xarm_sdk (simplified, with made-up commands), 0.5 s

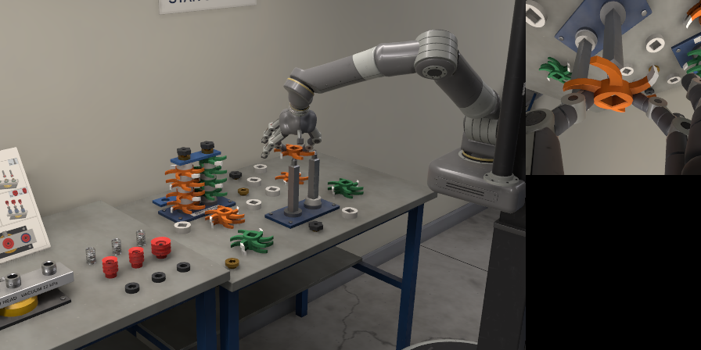R 563 270 246, 39 -38 -84, 73 68 3, 47, tips 0 -36 176, 30 94 176, 0 34 178, -30 94 176. Base. Camera -705 1824 903, 63 -70 -35, -74 -67 1
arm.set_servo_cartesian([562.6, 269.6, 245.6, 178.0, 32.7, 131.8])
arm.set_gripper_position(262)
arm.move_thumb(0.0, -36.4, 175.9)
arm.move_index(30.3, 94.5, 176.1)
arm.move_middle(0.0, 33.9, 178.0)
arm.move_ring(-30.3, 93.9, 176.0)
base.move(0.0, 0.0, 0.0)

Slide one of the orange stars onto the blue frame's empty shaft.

arm.set_servo_cartesian([561.6, 270.1, 208.4, 177.6, 31.7, 131.8])
arm.set_gripper_position(177)
arm.move_thumb(0.0, -26.9, 173.9)
arm.move_index(30.3, 95.2, 176.0)
arm.move_middle(0.0, 20.2, 174.7)
arm.move_ring(-30.3, 94.0, 175.9)
base.move(-0.2, 0.0, 0.0)
